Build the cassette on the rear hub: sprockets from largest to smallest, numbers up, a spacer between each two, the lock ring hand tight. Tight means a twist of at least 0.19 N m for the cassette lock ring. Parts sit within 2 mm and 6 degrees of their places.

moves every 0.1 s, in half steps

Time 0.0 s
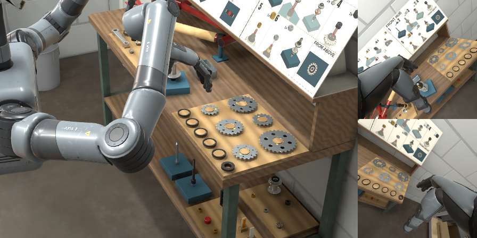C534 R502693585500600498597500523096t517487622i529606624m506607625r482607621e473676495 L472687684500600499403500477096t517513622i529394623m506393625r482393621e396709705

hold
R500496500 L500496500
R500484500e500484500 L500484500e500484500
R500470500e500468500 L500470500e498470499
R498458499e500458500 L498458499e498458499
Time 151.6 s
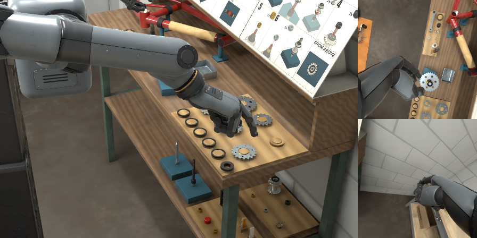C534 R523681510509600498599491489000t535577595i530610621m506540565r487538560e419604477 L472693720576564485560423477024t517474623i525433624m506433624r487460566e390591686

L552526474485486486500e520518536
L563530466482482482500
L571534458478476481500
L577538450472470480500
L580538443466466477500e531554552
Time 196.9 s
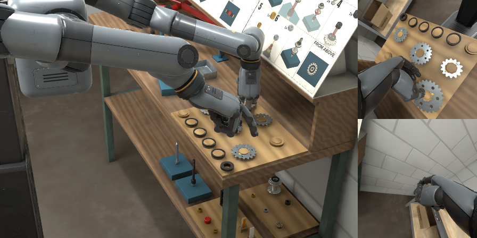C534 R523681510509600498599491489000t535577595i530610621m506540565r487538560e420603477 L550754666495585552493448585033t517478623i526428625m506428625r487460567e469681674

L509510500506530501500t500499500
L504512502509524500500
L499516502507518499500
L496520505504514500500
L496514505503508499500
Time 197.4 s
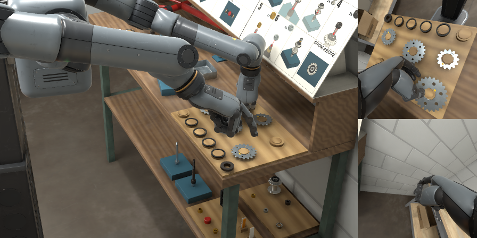C534 R523681510509600498599491489000t535577595i530610621m506540565r487538560e420603477 L551758667505582557509443582033t517477623i526429625m506428625r487460567e471681671

hold
hold
hold
L497506501t500503500i500497500m500498500
L496512503
L497512505i500498500m500498500
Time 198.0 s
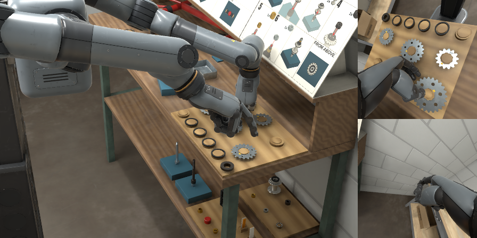C534 R523681510509600498599491489000t535577595i530610621m506540565r487538560e420603477 L550760667506582557509443581036t517479624i526426625m506427625r487460567e470682671

L500510509
L501506512
L500504513
L502506514
L502506514
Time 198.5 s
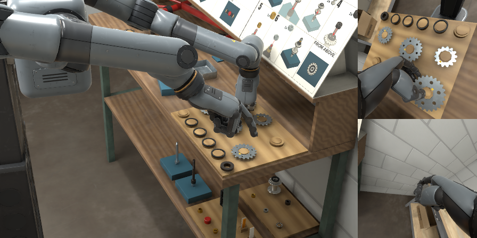C534 R523681510509600498599491489000t535577595i530610621m506540565r487538560e420603477 L551761669506582557509443582037t517480623i526427625m506427624r487460567e471682671

L500504513i500498500
L500504513
Lm500498501
L501504507
hold
hold
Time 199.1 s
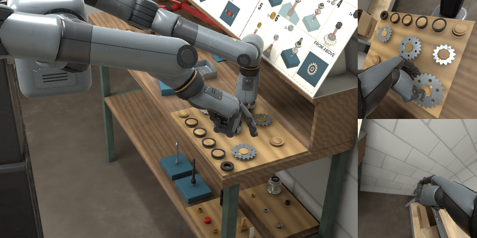C534 R523681510509600498599491489000t535577595i530610621m506540565r487538560e420603477 L551760671506582556509443582038t517480623i526426625m506426625r487460567e471681671

Li500498501
hold
L499506506m500499500
L500506509
L499506511
L499506511
L499506511
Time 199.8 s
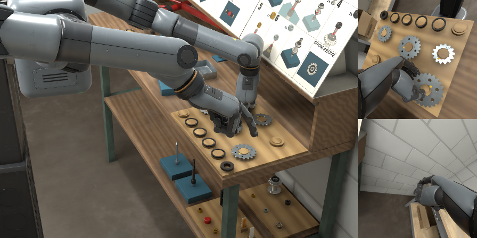C534 R523681510509600498599491489000t535577595i530610621m506540565r487538560e420603477 L551760671506582556509443582038t517480623i526426625m506425625r487460567e471681671

L499506511
L500506509
Li500497500
hold
Lm500501500
hold
L499504506
L499504506504500502500t500496500i500503500m500504500
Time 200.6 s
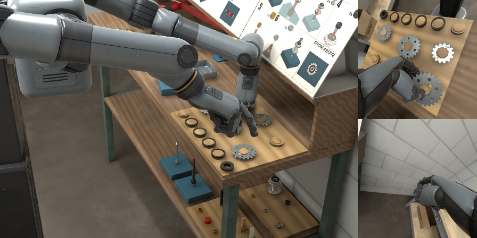C534 R523681510509600498599491489000t535577595i530610621m506540565r487538560e420603477 L551760672506582557509443582038t517480623i526426624m506427625r487460567e471681671

L498502504506500501500t500493499m500503499
L499500497510500498500t501483497i499508499m500508498r500500497
L499498493512500497500t503472491i499514496m500513495
L498498490514500498500t503475491i499514496m500513496r500500497
L498498490514500498500t503479491i499512497m500511496r500500497
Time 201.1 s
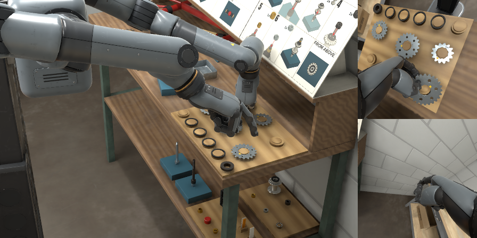C534 R523681510509600498599491489000t535577595i530610621m506540565r487538560e420603477 L551760671507576565508435575000t519455617i525440622m506440621r487460563e470682671

L500500491513500500500t501490496i500507498m500506498r500500497e504496495
L499502493512500499500t501488494i499508497m500507497r500500497
L501500494509500500500t502482491i499514495m500513495r500500497
L500500496506500501500
L500498496504500500500t502482491i499515495m500513495r500499498
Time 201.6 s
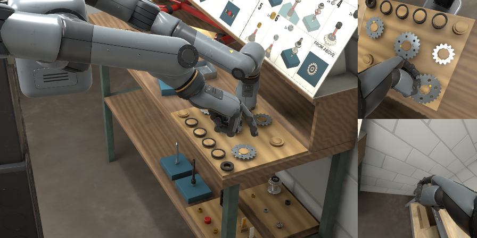C534 R523681510509600498599491489000t535577595i530610621m506540565r487538560e420603477 L551760670507570571508428569000t519453618i525441622m506442621r487460559e471682669

L499500497t502481490i499516494m500513494r500499498
Lt503480490m500513494
Lt503479489i499516494m500514494r500499499
hold
Lt503478488i499517493r500499499
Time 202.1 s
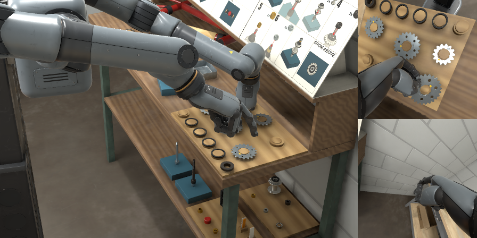C534 R523681510509600498599491489000t535577595i530610621m506540565r487538560e419603477 L551760669507569572508428569000t519454618i525441623m506443623r487458557e472682669

hold
L500498500501500498500
L499496497507500499500
L498494495514500498500
L499488493519500498500
L497486492523500498500
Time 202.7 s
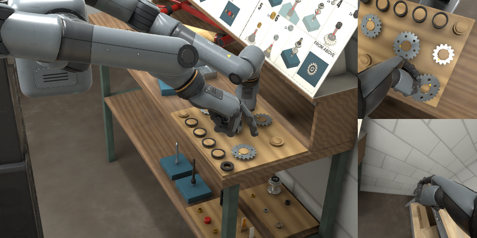C534 R523681510509600498599491489000t535577595i530610621m506540565r487538560e419603477 L551759669508562578507422562000t519454619i525441623m506444623r486458556e472682668

L500482491526500497500
L499480488526500497500
L498480486528500498500
L497480488526500497500
L499480488523500498500
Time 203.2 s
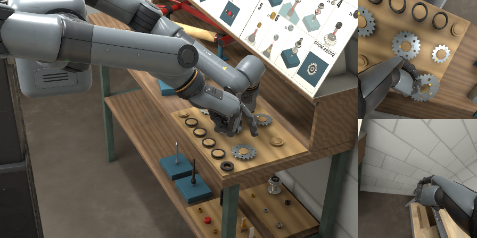C534 R523681510509600498599491489000t535577595i530610621m506540565r487538560e419603477 L550753666510542590504409541000t519454619i525441623m506444622r486458556e473682664

L501484489519500498500
L499490493514500498500
L498494495509500500500
L499496497504500500500
hold
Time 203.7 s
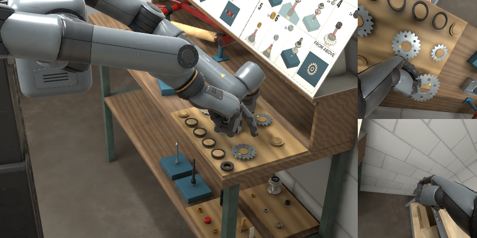C534 R523681510509600498599491489000t535577595i530610621m506540565r487538560e419603477 L550750664511531594503405531000t519454619i525441623m506444622r486458556e475682661

hold
hold
L493488506
L483474512499498502500
L473460520499496502500
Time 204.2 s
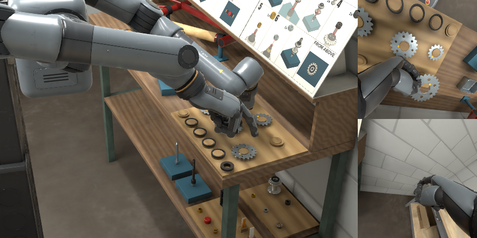C534 R523681510509600498599491489000t535577595i530610621m506540565r487538560e419603477 L548746666510531594503405531000t519454619i525441623m506444622r486458556e473682665

L465452528501494503500
L457444535500492504500
L452440537499490506500
L445444536501490507500
L441448536502490505500
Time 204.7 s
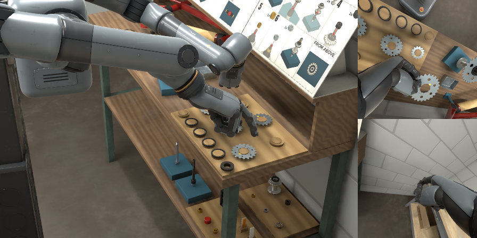C534 R523681510509600498599491489000t535577595i530610621m506540565r487538560e420603477 L535732675502532595505405532000t519454619i525441623m506444622r486458556e466680681

L438454542502488505500
L436458547501488507500
L432470550501488507500e453484548
L428484550501486507500e454474551
L428492550499486506500e458456555
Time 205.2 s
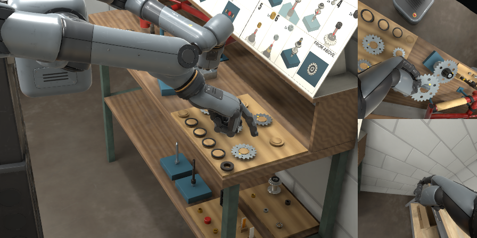C534 R523681510509600498599491489000t535577595i530610621m506540565r487538560e420603477 L516723688490532594506406532000t519454619i525441623m506444622r486458556e453675695

L429496548498488508500e463440555
L428498550498488508500e460442547
L429502551498486508500
L439518544493488506500
L456530532490492502500
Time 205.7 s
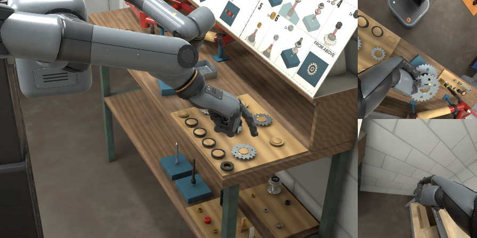C534 R523681510509600498599491489000t535577595i530610621m506540565r487538560e420603477 L498726701479534592508407537000t519454619i525441623m506444622r486458556e441664707

L476534517493496501500
L492528507t502478488i499518492m500513492
L498516499
hold
L500500500
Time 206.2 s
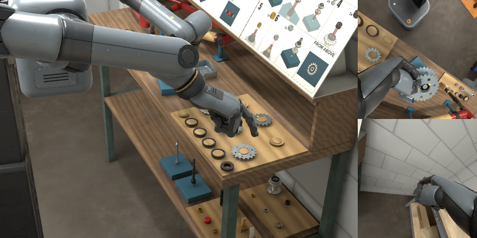C534 R523681510509600498599491489000t535577595i530610621m506540565r487538560e420603477 L497731702478536591508408539000t519454619i525442623m506445622r486458556e438665708

hold
hold
L499500502500498500500
L497500501
L497500501499498502500
